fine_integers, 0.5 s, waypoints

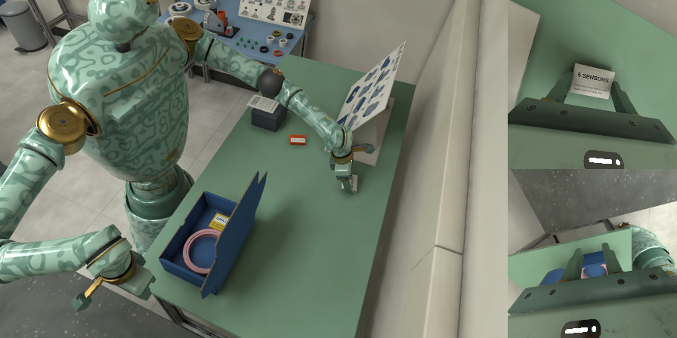R 425 -419 972, 1 0 -100, -100 -9 -1, 36. L 714 251 800, 34 10 -93, 29 -96 0, 69. Base. Camera 782 -504 1726, -32 54 -78, 86 51 -1
42455,-41875,97218,-23157,21149,-39,3588,71416,25150,80039,-30047,-4368,-5543,6871,0,0,0

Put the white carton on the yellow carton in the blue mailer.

42431,-41886,97226,-23157,21148,-45,3588,59548,20735,88242,-31069,2050,-5736,6471,-6,-1,-1
